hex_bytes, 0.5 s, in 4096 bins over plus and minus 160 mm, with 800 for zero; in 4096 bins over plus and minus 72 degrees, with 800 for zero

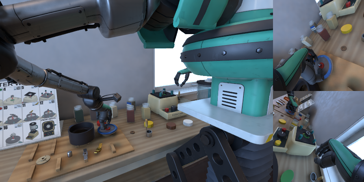R 305 193 942, -26 96 2, -96 -26 6, 10, tips 15 35 124, 21 59 125, 4 60 125, -12 60 122, -27 62 109. L -149 309 572, 0 100 0, -13 0 -99, 16, tips 17 -25 107, 18 -68 108, 7 -44 74, -10 -40 65, -22 -39 59. Base. Camera 343, -1 24 97, 100 3 0

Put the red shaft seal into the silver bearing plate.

800800800800800800E5E8008008008008008008008008008008008008008008008027FF769800800800D51800800800800800800800800800800800800800800800800800800
